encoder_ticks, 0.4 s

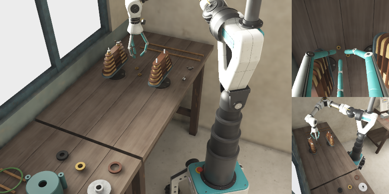R joints 53 99 -67 100 -87 75 76, 351 -543 103, -1 1 -100, -27 96 2, 35, tips 0 -24 199, 20 12 199, -20 12 199. Torso joints 369. Base. Camera 546 1008 1051, -12 -77 -63, -98 17 -3
2655,3175,1288,3190,1063,2904,2915,35,0,-24,199,20,12,199,-20,12,199,369,0,0,2048

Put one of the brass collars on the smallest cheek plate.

2614,3143,1246,3156,1039,2815,2928,38,0,-26,200,22,13,200,-22,13,200,369,0,0,2048
